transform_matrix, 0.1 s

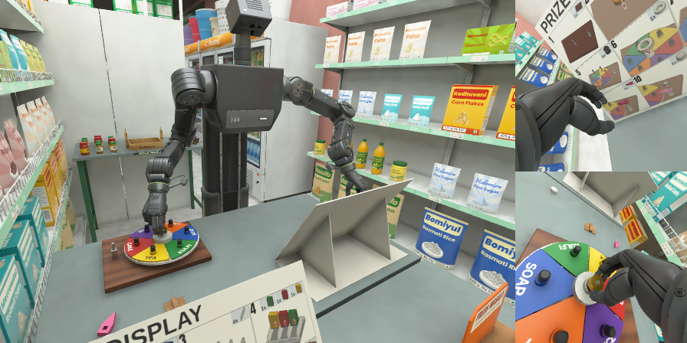R 180 -352 83, 1 0 -100, 90 -44 1, 22, tips 12 21 104, 19 57 105, 6 56 105, -9 35 48, -18 34 44. L 378 320 122, 0 0 -100, -97 -26 0, 31, tips 13 -17 105, 20 -61 106, 6 -61 106, -9 -34 56, -18 -33 50. Base. Camera 970 -470 540, -81 49 -32, 50 86 3
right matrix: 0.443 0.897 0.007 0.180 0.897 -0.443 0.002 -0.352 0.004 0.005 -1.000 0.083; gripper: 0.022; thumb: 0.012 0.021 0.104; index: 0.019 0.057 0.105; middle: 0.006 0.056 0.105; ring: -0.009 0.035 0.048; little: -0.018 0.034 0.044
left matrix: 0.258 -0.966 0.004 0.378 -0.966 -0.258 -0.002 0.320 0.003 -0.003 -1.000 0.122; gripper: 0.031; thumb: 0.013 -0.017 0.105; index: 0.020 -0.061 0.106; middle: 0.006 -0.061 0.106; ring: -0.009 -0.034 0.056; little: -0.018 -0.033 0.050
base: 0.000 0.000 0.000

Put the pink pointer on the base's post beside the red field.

right matrix: 0.433 0.901 0.007 0.182 0.901 -0.433 0.000 -0.352 0.003 0.006 -1.000 0.083; gripper: 0.007; thumb: 0.013 0.025 0.103; index: 0.020 0.056 0.105; middle: 0.006 0.055 0.105; ring: -0.009 0.036 0.048; little: -0.018 0.034 0.045
left matrix: 0.259 -0.966 0.004 0.378 -0.966 -0.259 -0.003 0.320 0.004 -0.003 -1.000 0.122; thumb: 0.013 -0.017 0.104; little: -0.017 -0.033 0.050
